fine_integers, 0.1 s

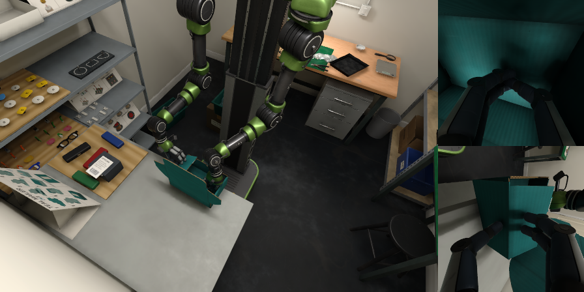R 416 -125 886, 12 82 -56, -9 57 81, 32, tips 0 -23 144, 12 29 146, -12 23 145. L 441 59 817, 16 -29 -94, 7 96 -28, 0, tips 0 -4 141, 12 -1 142, -12 0 145. Base. Camera 959 331 1979, -55 -24 -80, -48 88 6
41561,-12521,88635,-378,26570,13885,3213,0,-2281,14352,1152,2949,14621,-1151,2336,14520,44098,5901,81700,742,29417,-4335,0,0,-370,14059,1151,-51,14185,-1152,-27,14489,0,0,0

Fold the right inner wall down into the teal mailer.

41577,-11986,87970,-120,27924,10697,3840,0,-2906,14562,1151,2737,14618,-1151,2667,14637,43831,6162,80485,762,29438,-4251,0,0,-1823,13107,1151,1447,13607,-1151,1555,13605,10,3,0
